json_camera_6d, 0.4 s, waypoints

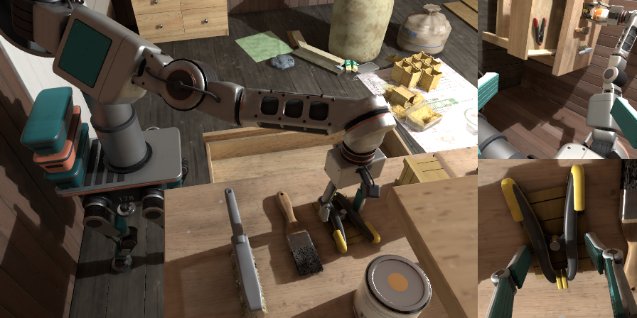R 235 112 833, 4 69 72, -95 25 -19, 76. L -87 -582 1137, 15 97 -20, 4 -21 -98, 144. Camera 884, -4 -69 -72
{"right": {"position": [0.235, 0.112, 0.833], "rotation": [0.315, 0.678, -0.664, -0.948, 0.252, -0.193], "gripper": 0.076}, "left": {"position": [-0.087, -0.582, 1.137], "rotation": [0.988, -0.135, 0.073, 0.043, -0.211, -0.976], "gripper": 0.144}}

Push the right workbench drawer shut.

{"right": {"position": [0.231, 0.073, 0.810], "rotation": [0.323, 0.670, -0.669, -0.945, 0.261, -0.195], "gripper": 0.076}, "left": {"position": [-0.087, -0.582, 1.137], "rotation": [0.988, -0.135, 0.073, 0.043, -0.211, -0.976], "gripper": 0.144}}
